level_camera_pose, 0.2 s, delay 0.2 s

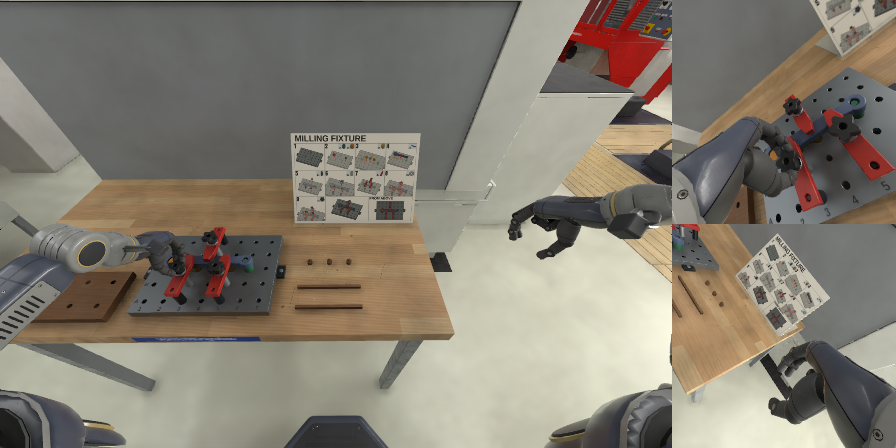R 396 387 321, 0 100 0, -44 0 90, 41, tips 15 19 124, 24 74 125, 7 75 126, -10 40 66, -21 39 60. L -404 513 355, 1 100 -1, 3 -1 -100, 25, tips 15 -26 124, 24 -65 125, 6 -67 125, -9 -40 61, -20 -39 55. Base. Head 0 46. Camera 1479, 0 72 70, 100 0 0
R599597330500600500456500590041t500500500i500500500m500500500r500500500l500500500 L399628339501600499503499400025t500500500i500500500m500500500r500500500l500500500 B500500500 E500500

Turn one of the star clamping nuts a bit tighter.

L399628338500600499467499406009t502484496i499509498m500508497r499499496l500499497
